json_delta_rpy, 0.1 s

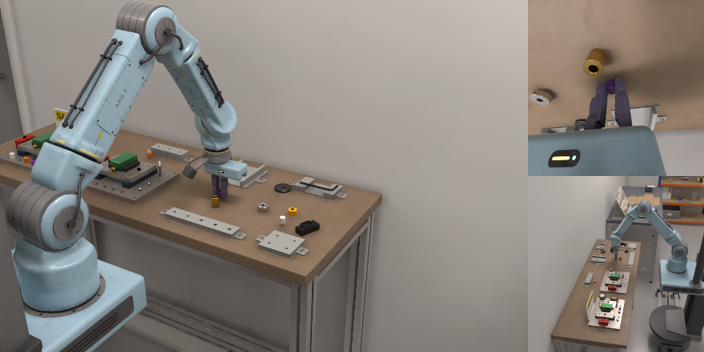R 545 -46 25, 0 0 -100, 0 100 0, 12. Base. Camera -611 -850 743, 78 45 -43, 50 -87 0

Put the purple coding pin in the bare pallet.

{"arm": {"position": {"x": 0.0, "y": 0.2, "z": 4.9}, "grip": 0.00}}
